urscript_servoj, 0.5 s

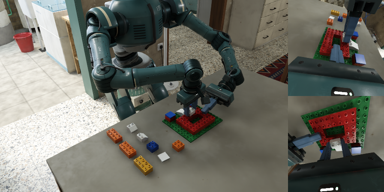R joints 72 29 -75 86 -95 90 56, 485 -98 53, -11 17 -98, -3 -99 -17, 30. L joints 58 26 -74 73 -55 47 -77, 516 -42 40, -1 -91 -41, -100 1 -1, 0. Torso joints 343. Base. Camera 952 -687 626, -66 50 -56, 63 78 -4
servoj([1.2600, 0.5145, -1.3119, 1.5025, -1.6532, 1.5782, 0.9700]) # right
rq_move(184) # right
servoj([1.0124, 0.4467, -1.2891, 1.2786, -0.9523, 0.8135, -1.3369]) # left
rq_move(255) # left
set_torso([0.343])
set_base([0.000, 0.000, 0.0000])

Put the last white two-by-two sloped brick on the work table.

servoj([1.2678, 0.5141, -1.3052, 1.4978, -1.6417, 1.5879, 0.9672]) # right
rq_move(252) # right
servoj([1.0104, 0.4427, -1.2998, 1.2681, -0.9622, 0.8123, -1.3346]) # left
set_base([0.000, 0.000, 0.0002])
